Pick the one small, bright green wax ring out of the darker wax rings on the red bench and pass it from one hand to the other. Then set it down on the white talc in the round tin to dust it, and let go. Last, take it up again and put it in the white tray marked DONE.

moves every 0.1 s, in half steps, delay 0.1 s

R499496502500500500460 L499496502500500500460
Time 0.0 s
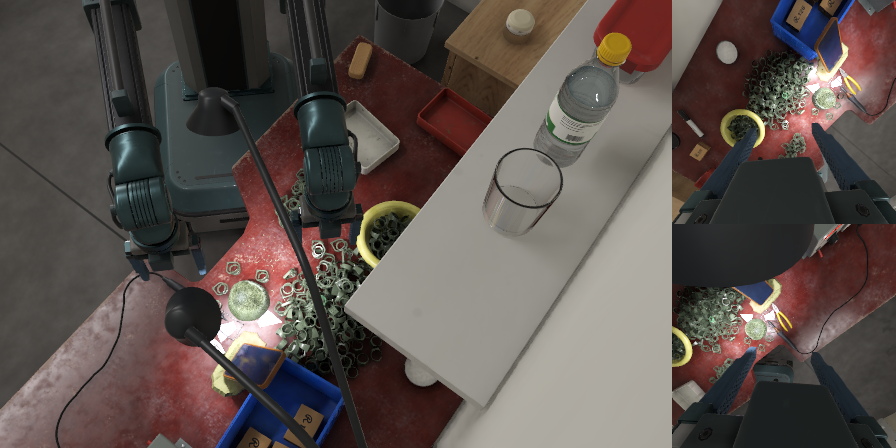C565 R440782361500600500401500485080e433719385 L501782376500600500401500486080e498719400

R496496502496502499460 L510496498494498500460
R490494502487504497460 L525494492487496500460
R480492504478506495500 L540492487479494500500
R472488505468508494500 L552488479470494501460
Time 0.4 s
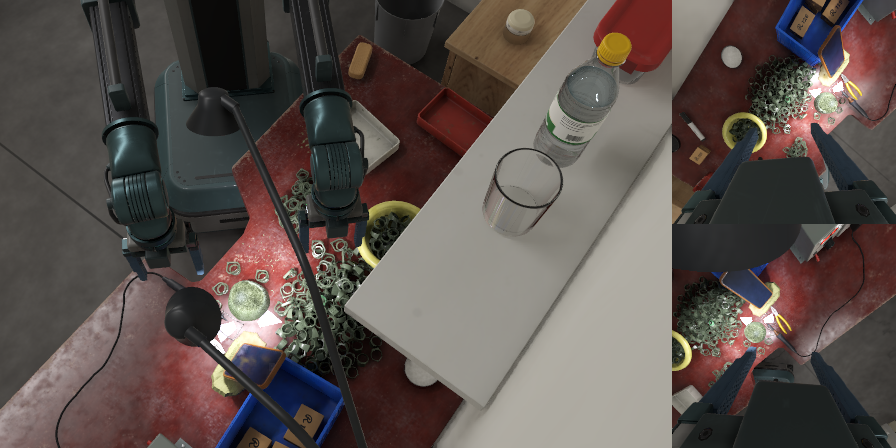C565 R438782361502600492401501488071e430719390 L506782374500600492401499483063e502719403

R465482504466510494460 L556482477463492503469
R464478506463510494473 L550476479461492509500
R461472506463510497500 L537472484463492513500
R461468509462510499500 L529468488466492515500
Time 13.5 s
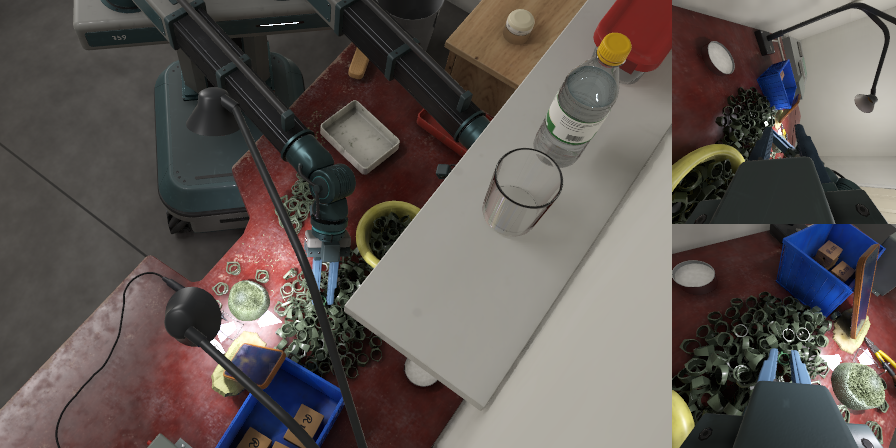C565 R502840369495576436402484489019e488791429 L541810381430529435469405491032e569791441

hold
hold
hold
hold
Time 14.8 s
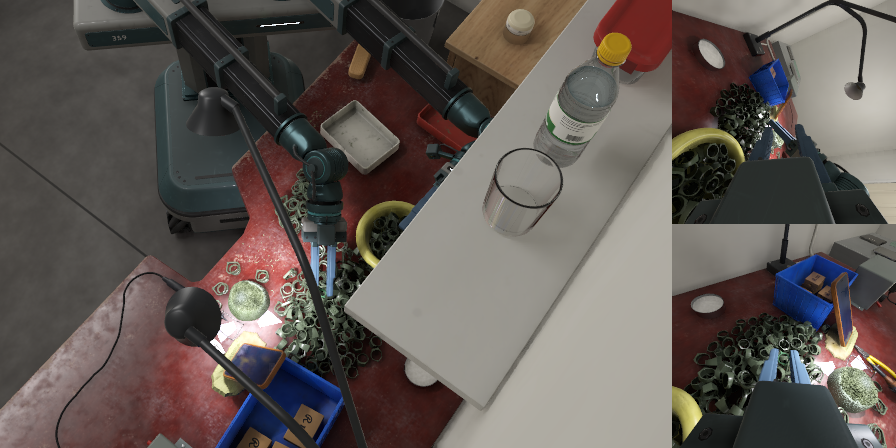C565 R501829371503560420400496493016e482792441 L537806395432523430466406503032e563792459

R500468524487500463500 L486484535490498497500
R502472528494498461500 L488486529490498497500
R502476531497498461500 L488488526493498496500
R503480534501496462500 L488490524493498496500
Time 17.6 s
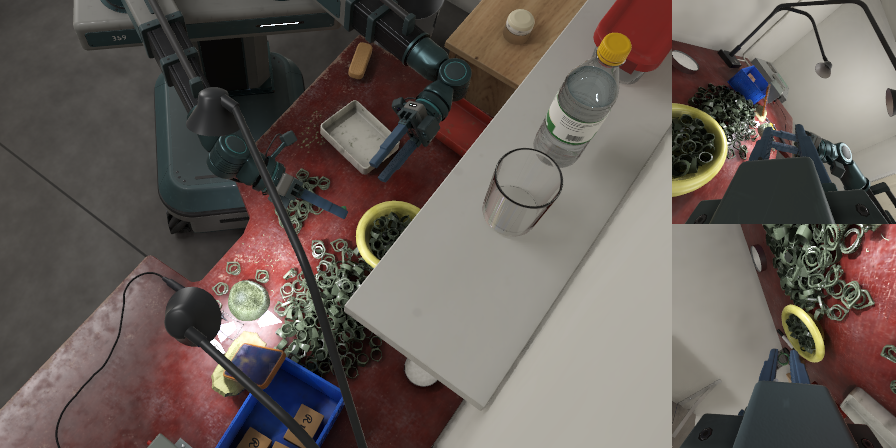C565 R511818409589542480478576561016e444792442 L524799420439511421454415524032e545792487

R506478521534492485500 L492496506497498497500
R506474521536490486500 L493498505
R507470522536490486500 L493498505
R507466522534492485500 L493498502
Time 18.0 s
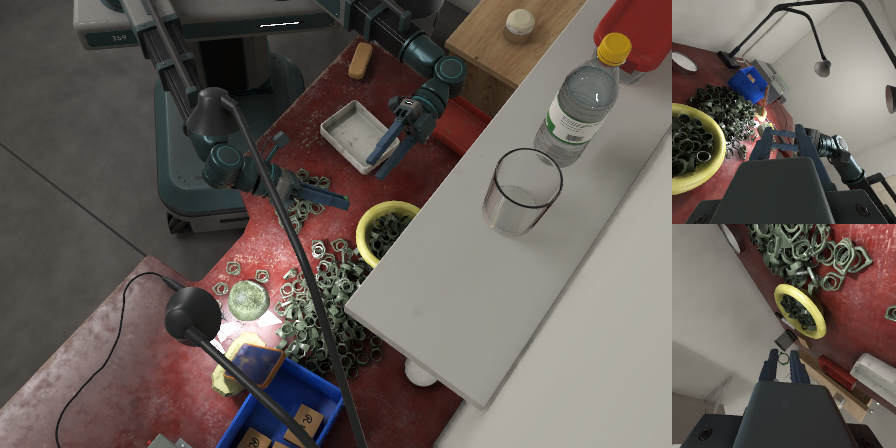C565 R513813413594534498481557580016e443792437 L523799420440511421452416524032e543792488

R508464525534492485500 L493498502500500500500
R504466522530492486500 L495498503
R504468520526492488500 L496500502
R504474514519494490500 L496498502500500497500
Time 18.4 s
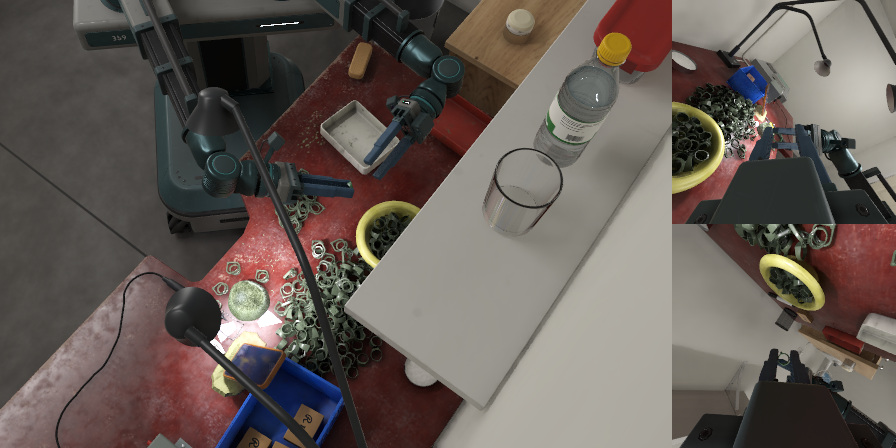C565 R515808417597525508482542589016e443792434 L522799421440511421452416524032e543792488

R502480510514496493500
R499488507 L497498503500500500500
R499492504
L499496502
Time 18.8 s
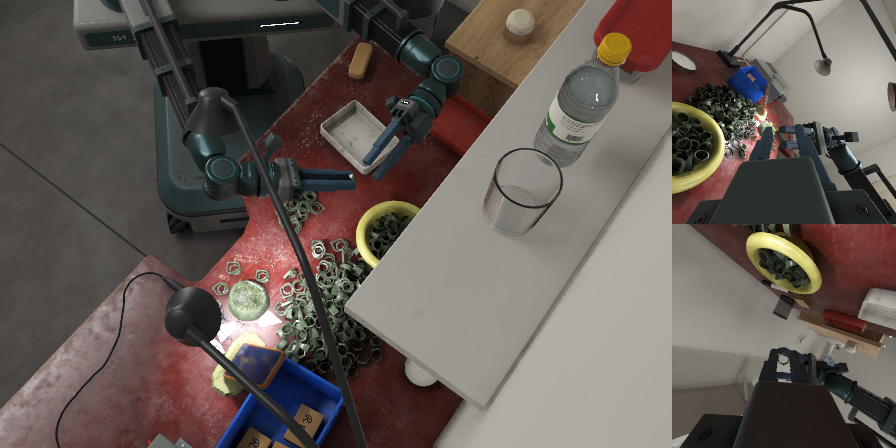C565 R515805419597520513481535592016e443792433 L522799421440512421452416524032e542792488

R499496502500500500500
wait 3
L493500499505498504500
L487502497512494510500
L481504494517488517500
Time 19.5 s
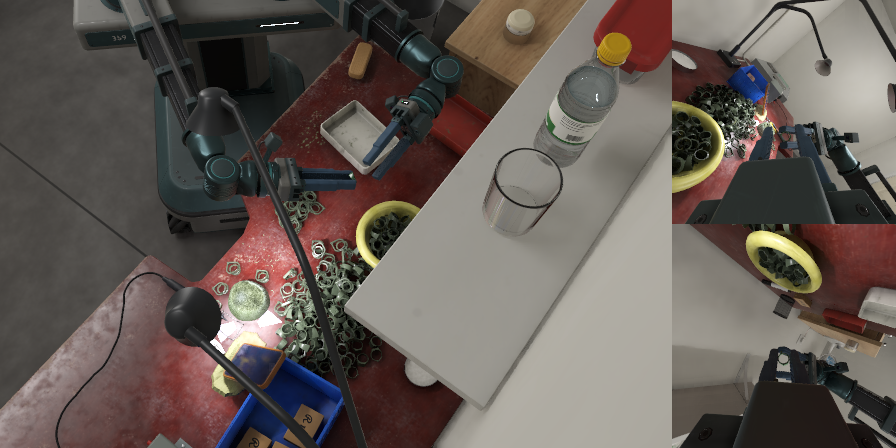C565 R515805419597520513481535592016e443792433 L521800420441512420453414522032e541792488

L475506492521486521500
L474508491520486520500
L477508493517488514500
L481506497511494509500
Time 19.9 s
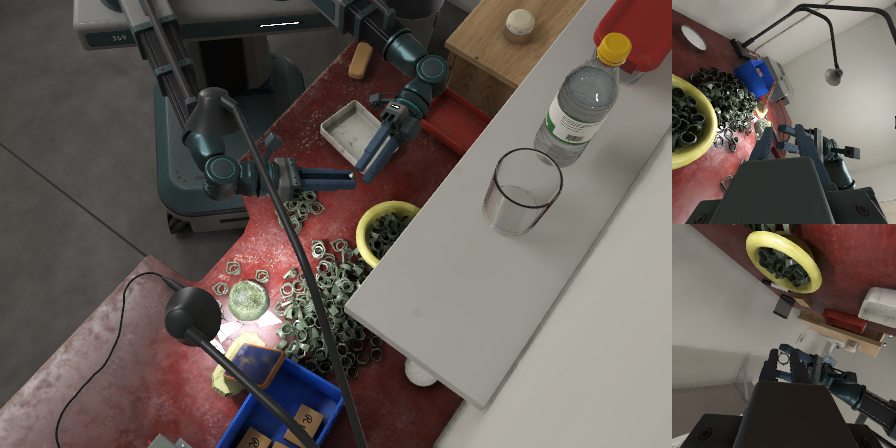C565 R515805419597520513481535592016e443792433 L517802418447515417465407505032e533792489

L487504497507498504500
hold
hold
L497496503
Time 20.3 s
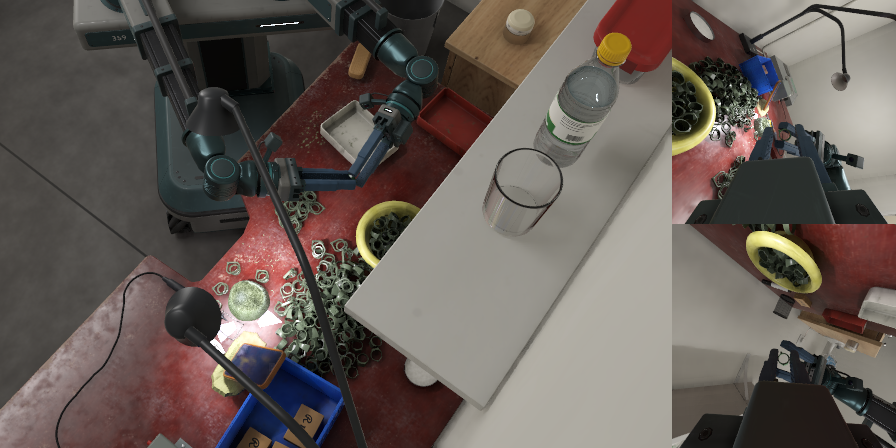C565 R515805419597520513481535592016e443792433 L514803417448518417468405500032e532792489

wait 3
L499496502500500500497
L497496500500500500496
L496496502500500500508
L497496503
L499496502500500500497
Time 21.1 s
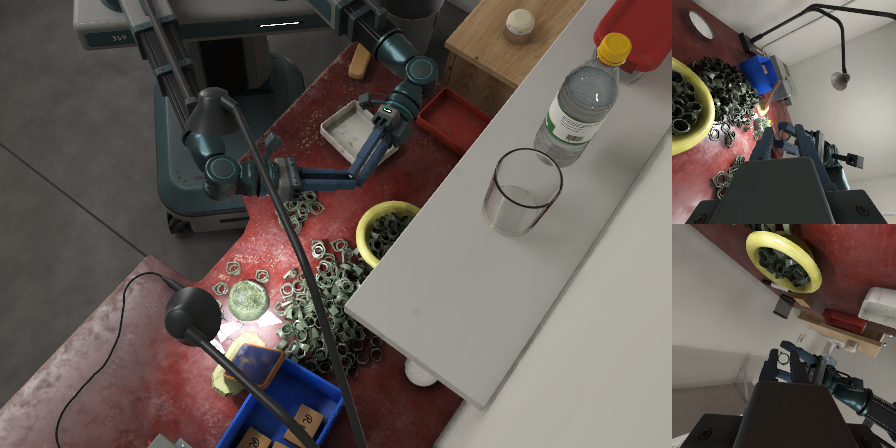C565 R515805419597520513481535592016e443792433 L514803417448517417468405500028e531792489

hold
L499496502
hold
L499496502500500500508
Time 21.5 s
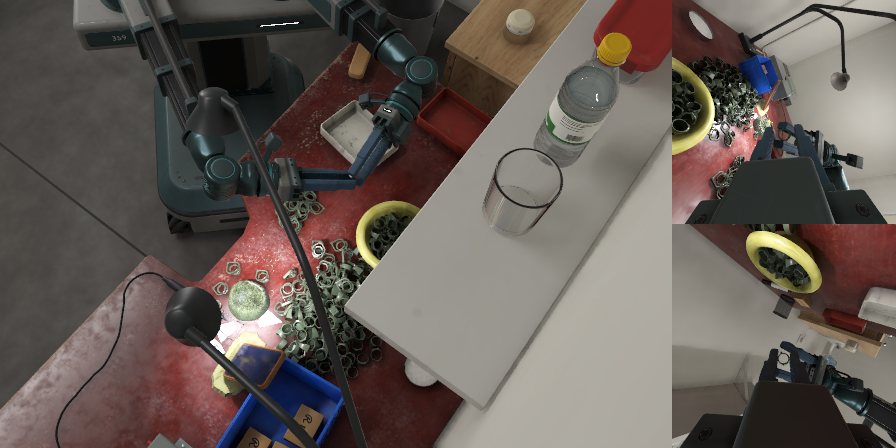C565 R515805419597520513481535592016e443792433 L514803417448517417468405501025e532792489

L499496502500500500497
hold
hold
L499498502498500499497
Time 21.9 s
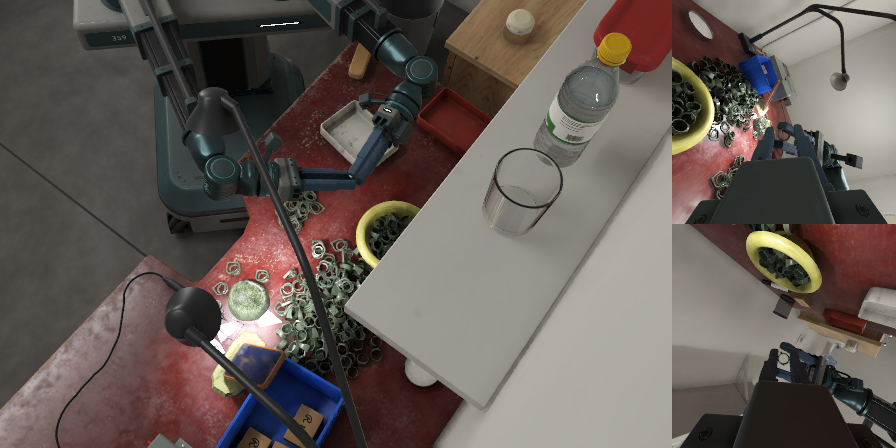C565 R515805419597520513481535592016e443792433 L514803417448517417468405501028e532792489

hold
hold
L497496503500500500496
L497496503500500500508
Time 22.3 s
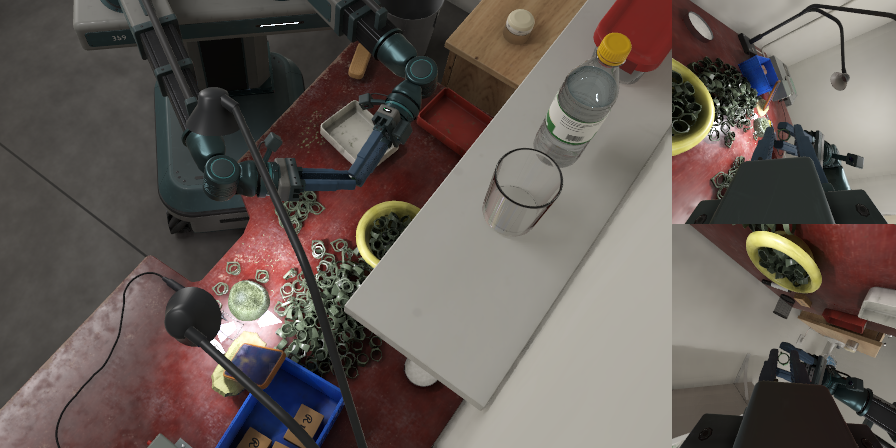C565 R515805419597520513481535592016e443792433 L514803417448517416468405501025e531792489

L499496502500500500497
hold
hold
L499498502500500500497
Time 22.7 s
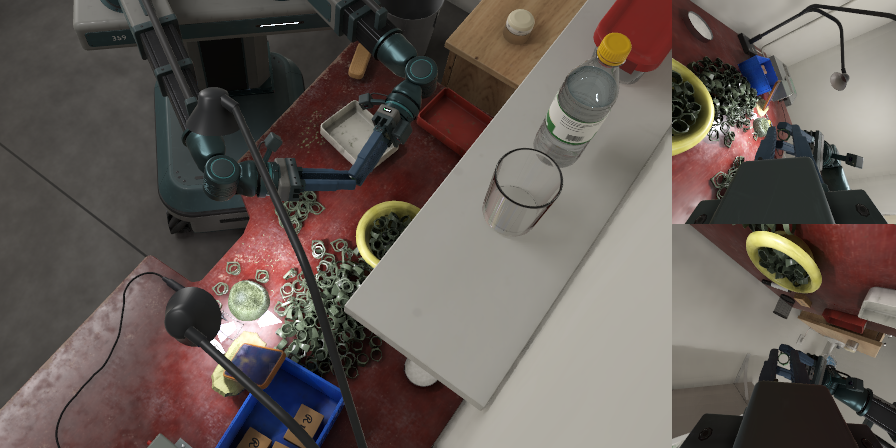C565 R515805419597520513481535592016e443792433 L514803417448517416468405501022e532792489

hold
L497496503500500500497
hold
hold
hold
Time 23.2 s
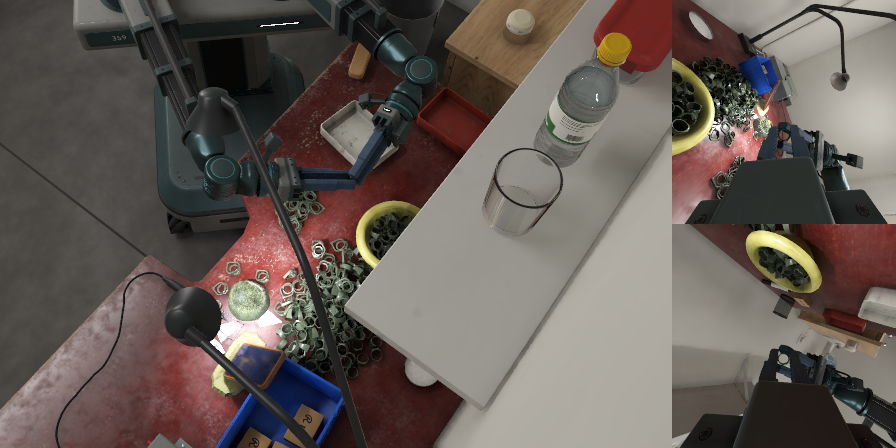C565 R515804419597520513481535592016e443792433 L514803417448517416468405501018e531792489

hold
R500498500500500500516
hold
hold
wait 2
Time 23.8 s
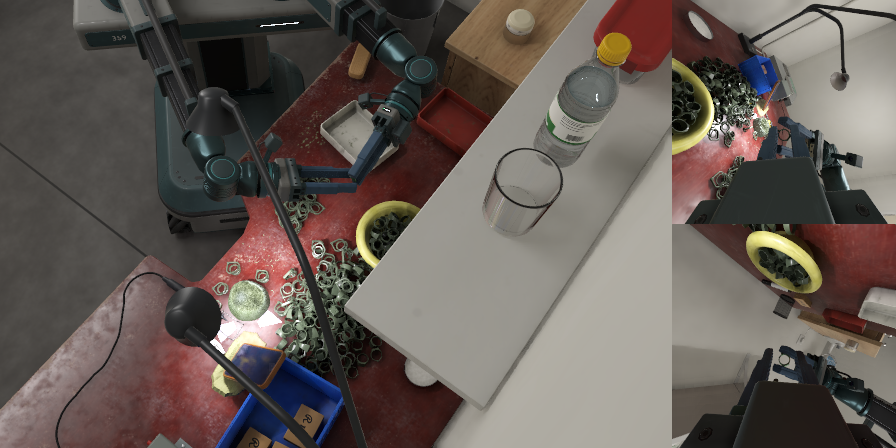C565 R515805419597520513481535592032e444792433 L514803417448517416468405501017e531792489

hold
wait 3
R482506490495502503500 L511496496498500496500
R464516474488504508500 L525496490495498493500
R454522458481508510500 L540500471493500483500
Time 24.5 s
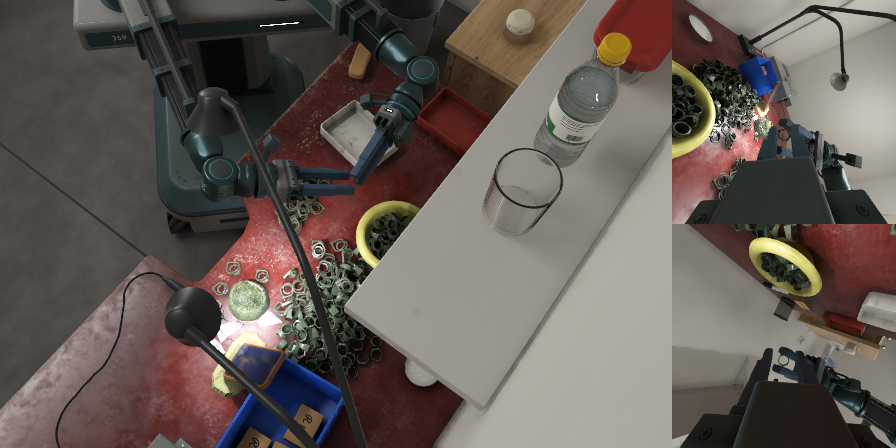C565 R512806416597523511481538591032e441792432 L517803416448517416466406502017e533792488

R455524448471510512500 L550506454490500475500
R457524442465510512500 L555510442489500470500
R462520443464510511500 L552512439491500468500
R463518445465512512500 L550512435491500468500
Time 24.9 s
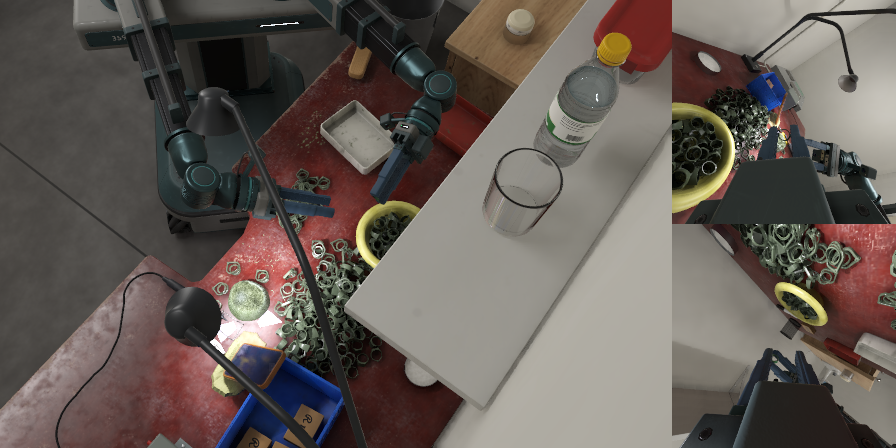C565 R503812404595531497484556581032e434792429 L528805405452521415448415509017e542792477

R463516447465510512500 L549512431490502465500
R462514452468508512500 L547514427490504462500
R464514456473508513500 L544514424490506462500
R467512461475508513500 L540514423492506464500
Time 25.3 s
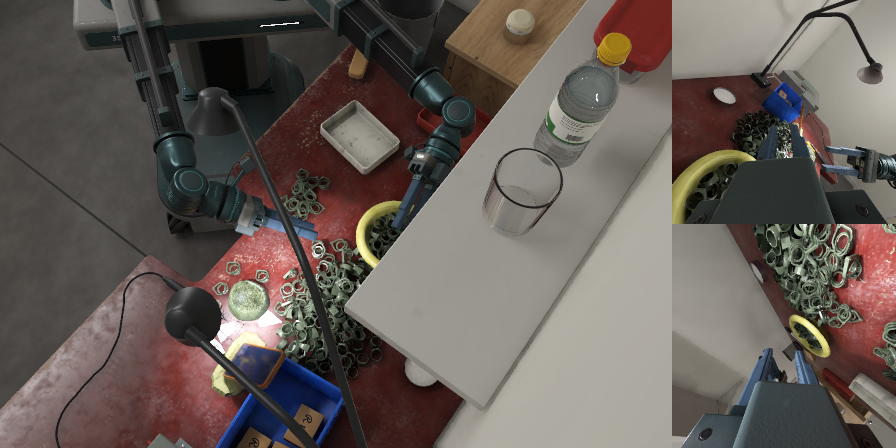C565 R496816393591538483483572567032e430792427 L538808389455526415428433517017e551792462

R469510465477506512500 L535512422490506465500
R468508470480506511500 L527512420490508465500
R471508472482506511500 L525512419492510464500
R474508475482504511500 L522512416492510464500
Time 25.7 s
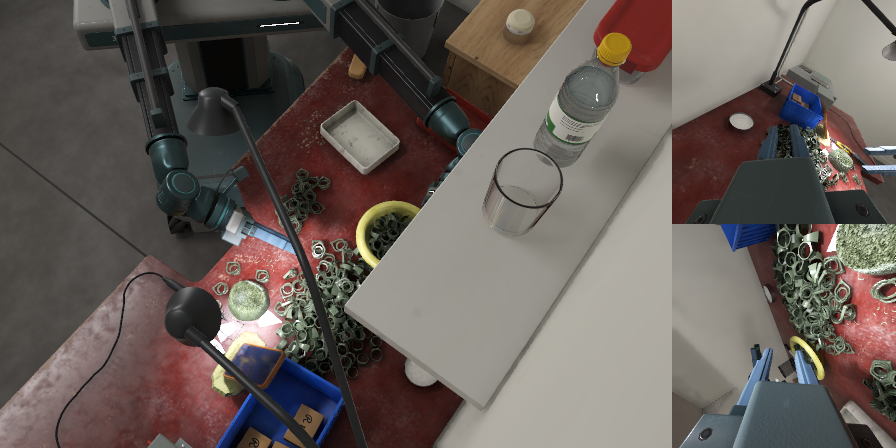C565 R489818386587542473479580557032e427792427 L544812371457532415415455526017e557792445

R476506476485502511500 L518512415492510464500
R474506478487502510500 L514516417493512465500
R474504481487504510500 L512522418499512465500
R476504482487504510500 L510532421503512466500
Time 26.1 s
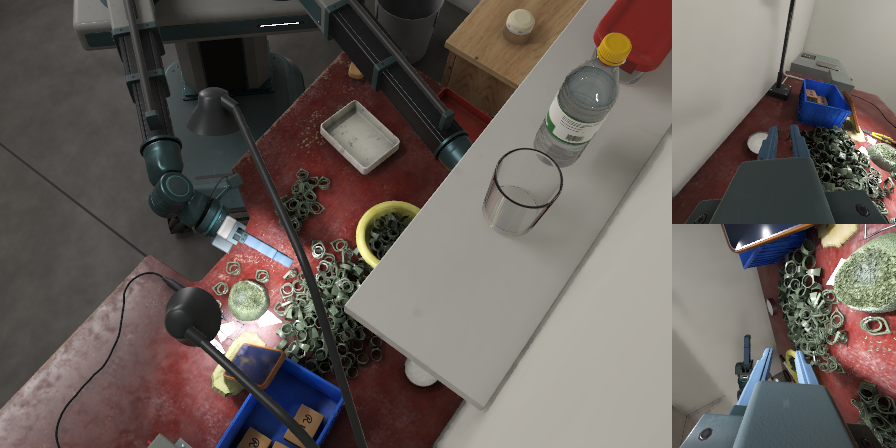C565 R484820381583545467474584548032e425792426 L548816353459539417409479536017e560792426

R477504483489502509500 L506540429509512465500
R481504486491502508500 L504548440515512468500
R485502490492502506500 L502552454519508472500
R490498497 L501550472522506477500
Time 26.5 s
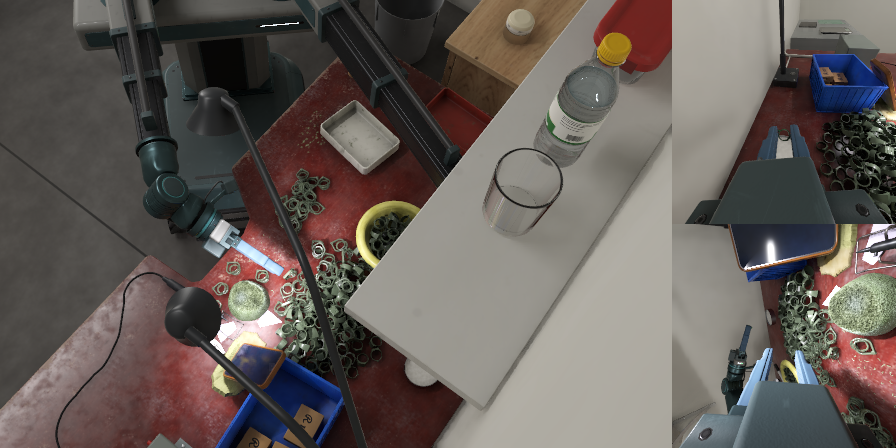C565 R480822378580547463470585543032e423792425 L549827340463555425409497542017e560792408

R494498498499500502500 L499544486523504483500
L500532497519502487500
L499522502515500492500
hold
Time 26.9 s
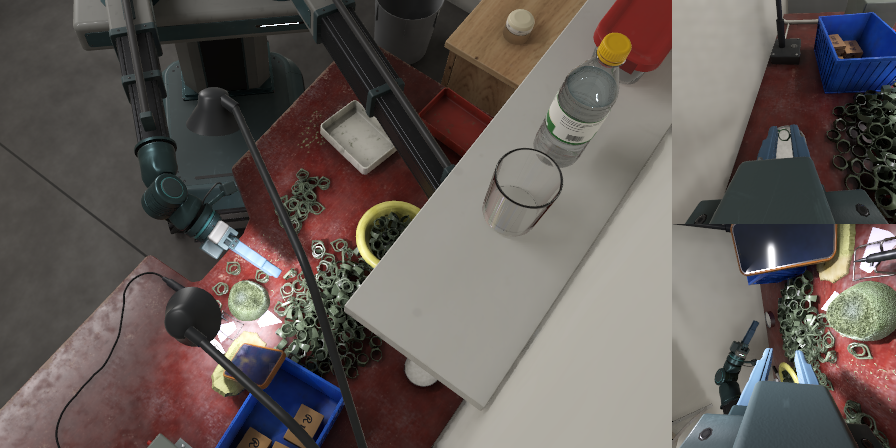C565 R480822377580548462469585542032e423792425 L549835338468568434410500544017e558792401

L500500503
hold
hold
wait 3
L499494502
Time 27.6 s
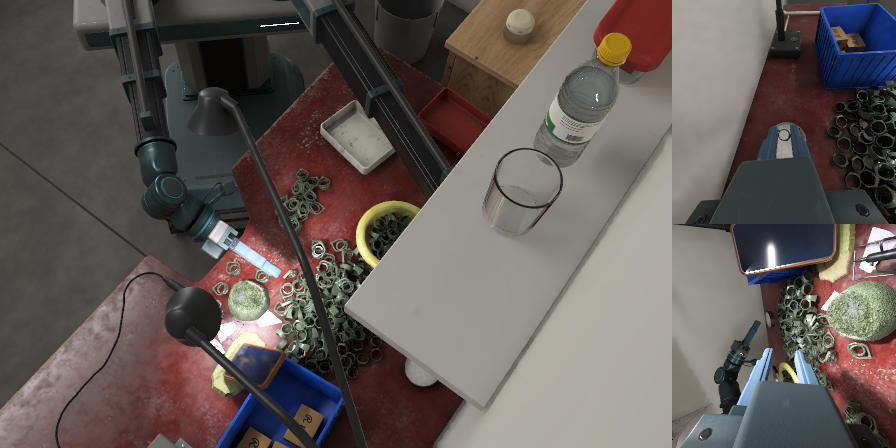C565 R480822377580548462469585542032e423792425 L549835338468569435410500544017e558792401

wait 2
L497504500505500497500
L496516499511500494500
L496528499519502490500
L497536500526502488500
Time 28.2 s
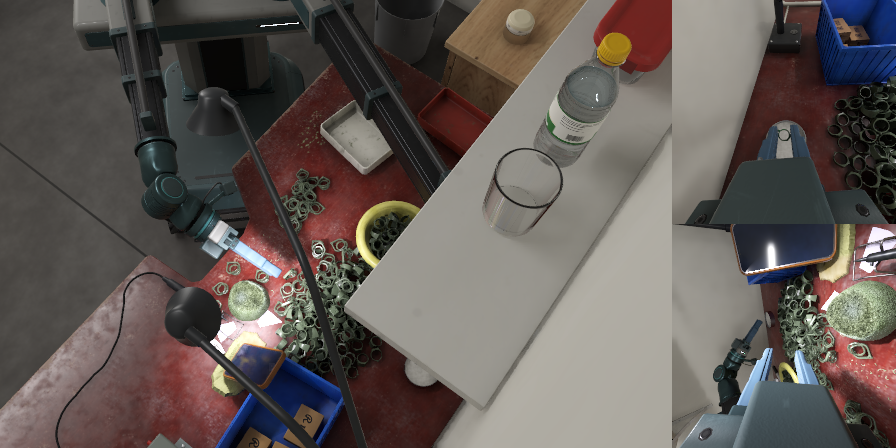C565 R480822377580548462469585542032e423792425 L549839338471575441410500544017e556792397

L497532500526500488500
L496522502519500490500
L497512503512500492500
L499504502508500497500
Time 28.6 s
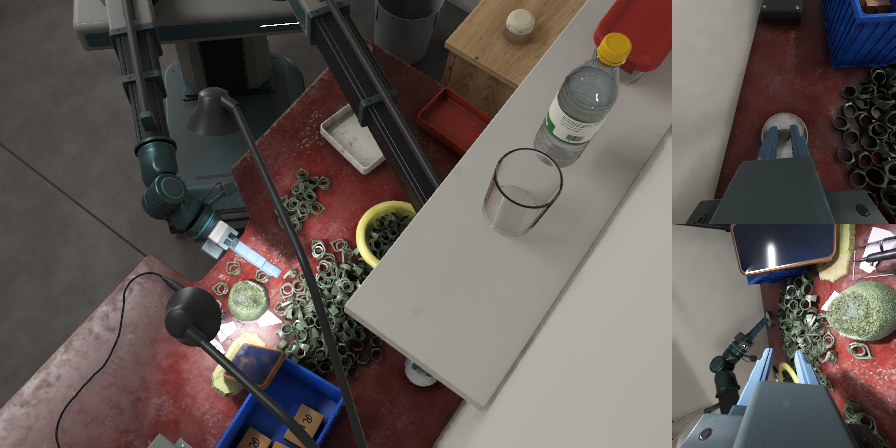C565 R480822377580548462469585542032e423792425 L548845338476585452410500544017e553792390

hold
L499496502
hold
hold
hold
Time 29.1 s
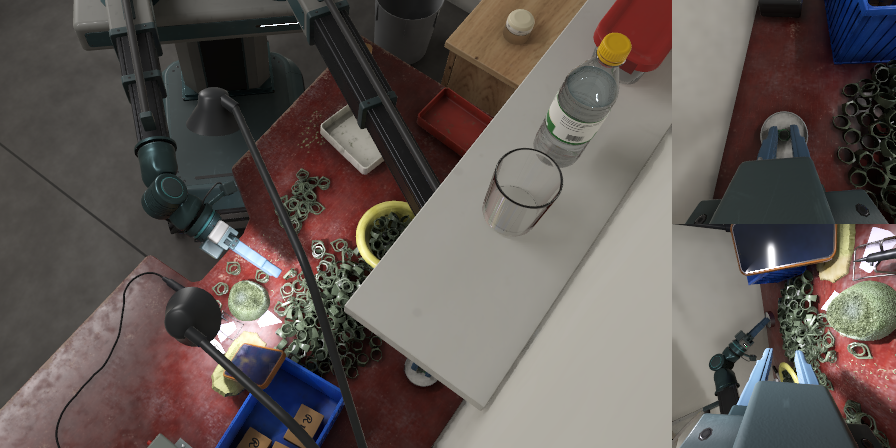C565 R480822377580548462469585542032e423792425 L548846338477585454410499544017e553792390

hold
L499494502500500500514
hold
hold
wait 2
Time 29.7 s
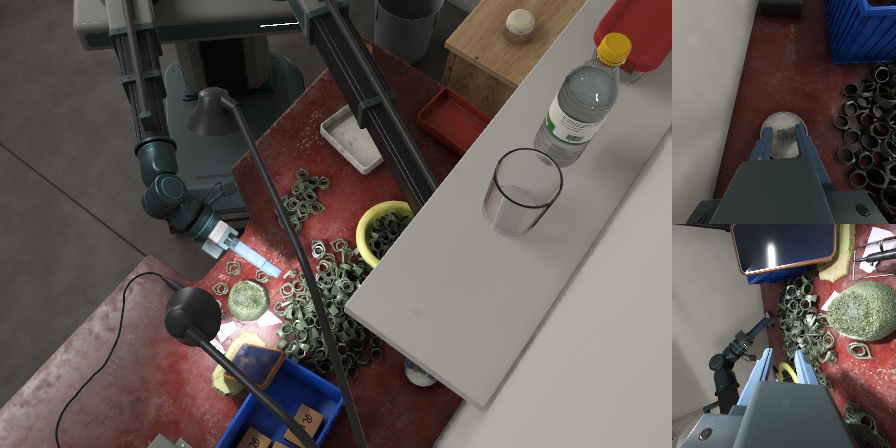C565 R480822377580548462469585542032e423792425 L548846338477585454410499544031e553792389

hold
hold
hold
L498488499494494500500
L497482497490488502500
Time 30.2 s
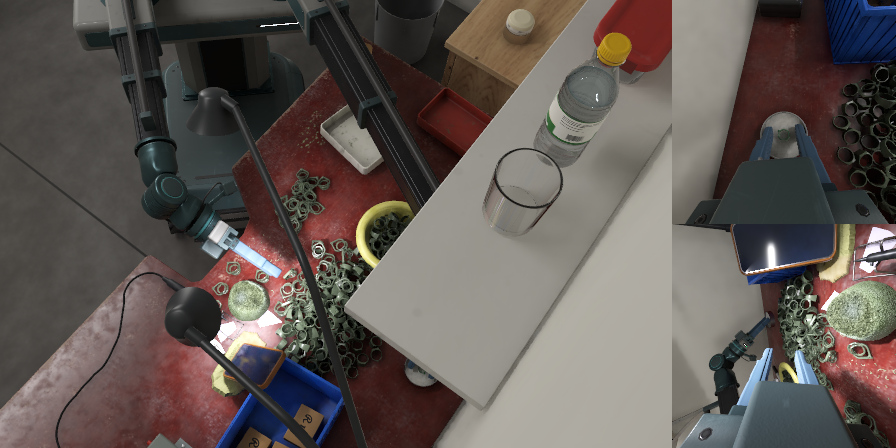C565 R480822377580548462469585542032e423792425 L548845337477585452410500543031e553792390

L495480496489478504500
L495480493489468504500
L497482492490462502500
L500484494493462502500
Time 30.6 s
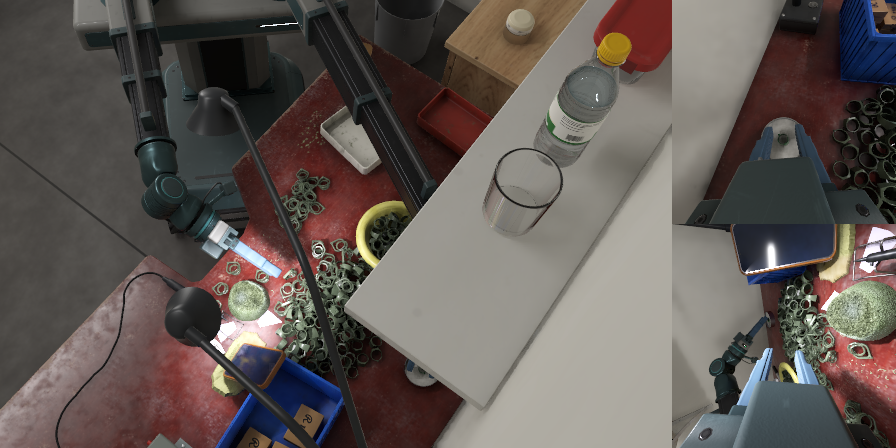C565 R480822377580548462469585542032e423792425 L548842336486580442403500523031e547792395

L503486500493462502500
L503486505494462500500
L503488508496466499500
L505490510496472499500
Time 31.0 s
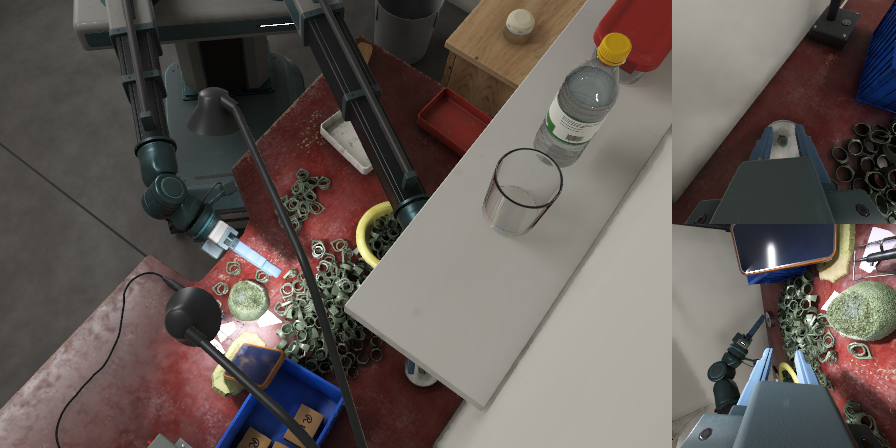C565 R480822377580547462469585542032e423792425 L549841337504577437400500494031e539792399

L506490508496480499500
L502492507497486500500
L500494506500492500500
hold
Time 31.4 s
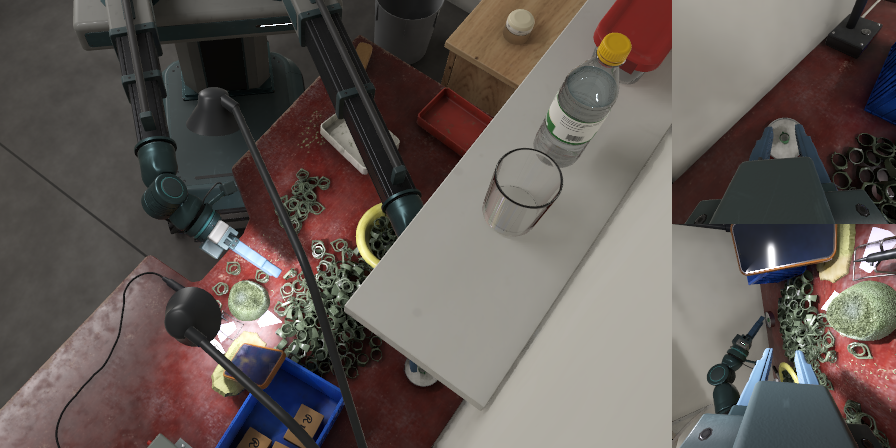C565 R480822377580548462469585542032e423792425 L549840338509576436401500485031e535792401

hold
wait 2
L499506502507500501500
L500516503514500502500
L500520503519500503500
